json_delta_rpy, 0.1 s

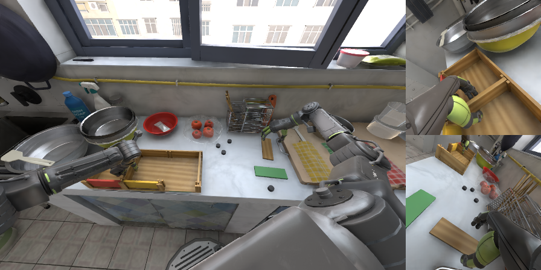R 398 -595 68, 0 1 -100, 63 78 1, 69, tips 15 4 124, 23 89 125, 6 89 125, -10 40 66, -22 39 60. L 550 133 40, 7 -12 -99, -51 -86 6, 34, tips 15 -22 125, 24 -71 126, 6 -71 125, -10 -40 64, -21 -39 59. Base. Head -25 45. Camera 96 -37 613, 64 -30 -71, -42 -91 0

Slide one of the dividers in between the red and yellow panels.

{"left": {"position": {"x": -0.1, "y": -0.2, "z": 6.6}, "ring": {"ring_x": 0.0, "ring_y": -0.2, "ring_z": 0.9}}}
